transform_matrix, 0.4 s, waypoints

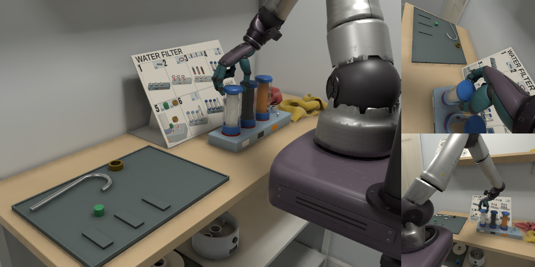R 484 -211 178, -1 0 -100, 63 78 0, 49, tips 15 14 124, 24 78 125, 6 78 125, -10 41 63, -21 39 57. Base. Camera -124 648 484, 60 -70 -39, -76 -65 0
matrix: -0.780 0.625 -0.005 0.484 0.625 0.780 -0.002 -0.211 0.003 -0.005 -1.000 0.178; gripper: 0.049; thumb: 0.015 0.014 0.124; index: 0.024 0.078 0.125; middle: 0.006 0.078 0.125; ring: -0.010 0.041 0.063; little: -0.021 0.039 0.057
base: 0.000 0.000 0.000

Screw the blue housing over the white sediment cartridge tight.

matrix: 0.046 0.999 0.000 0.484 0.999 -0.046 -0.003 -0.210 -0.003 0.000 -1.000 0.179; gripper: 0.034; thumb: 0.018 0.051 0.114; index: 0.022 0.060 0.121; middle: 0.006 0.058 0.119; ring: -0.010 0.040 0.058; little: -0.021 0.039 0.053
